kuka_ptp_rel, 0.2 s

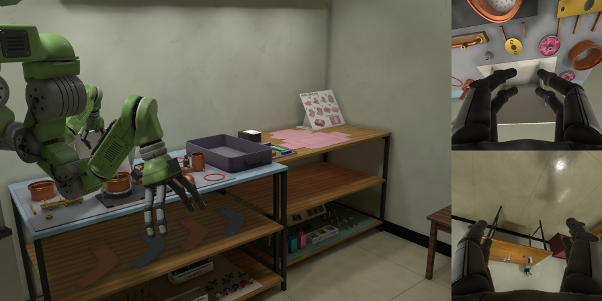R joints 87 -39 87 87 116 154 24, 105 -568 1068, 3 -34 -94, 100 8 0, 126, tips 18 -74 147, 18 74 147, -18 74 147, -18 -74 147. L joints 12 21 32 73 104 146 72, 600 375 1023, 17 32 -93, -87 50 1, 32, tips 18 24 147, 18 -24 147, -18 -24 146, -18 24 146. Torso joints 746. Base. Camera -520 -1148 1454, 79 56 -26, 57 -82 -4

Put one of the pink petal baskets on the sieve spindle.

R: PTP_REL {A1 -0.15, A2 -0.02, A3 -0.01, A4 0.04, A5 -0.08, A6 -0.01, A7 0.09}
L: PTP_REL {A1 6.20, A2 -1.34, A3 -3.22, A4 1.91, A5 7.74, A6 -4.66, A7 -2.29}
